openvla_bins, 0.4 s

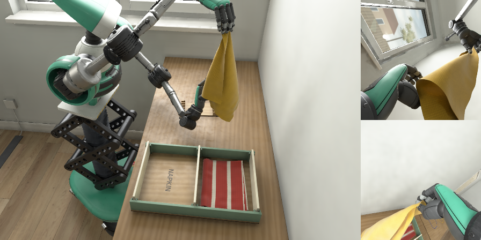R 164 -323 1052, 28 88 38, 63 13 -76, 0, tips 16 50 120, 24 57 126, 4 54 124, -13 51 122, -28 53 109. L 164 -154 1294, 85 -37 -38, 27 92 -27, 44, tips 15 -17 124, 21 -76 125, 4 -76 125, -13 -76 122, -27 -79 109. Base. Camera 975, 0 -75 -66

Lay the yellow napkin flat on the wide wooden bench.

128 128 128 128 128 128 0 128 128 128 128 128 128 128 128 128 128 128 128 128 128 128 124 119 120 128 128 128 117 128 128 128 128 128 128 128 128 128 128 128 128 128 128 128 128 128 128
